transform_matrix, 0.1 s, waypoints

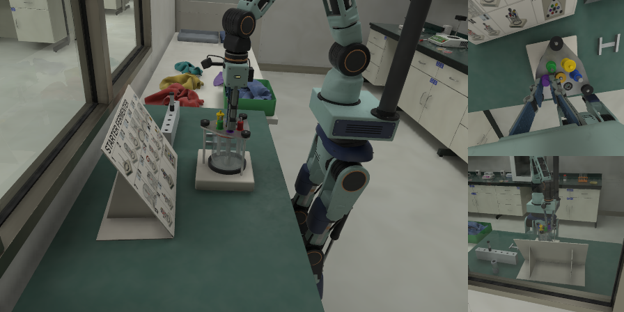R 416 194 213, 0 0 -100, 9 -100 0, 18. Base. Camera 478 1139 642, -7 -86 -50, -100 4 8
matrix: 0.996 0.087 -0.001 0.416 0.087 -0.996 -0.001 0.194 -0.001 0.001 -1.000 0.213; gripper: 0.018
base: 0.000 0.000 0.000

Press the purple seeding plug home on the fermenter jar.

matrix: 0.996 0.087 -0.001 0.416 0.087 -0.996 -0.001 0.195 -0.001 0.000 -1.000 0.214; gripper: 0.000
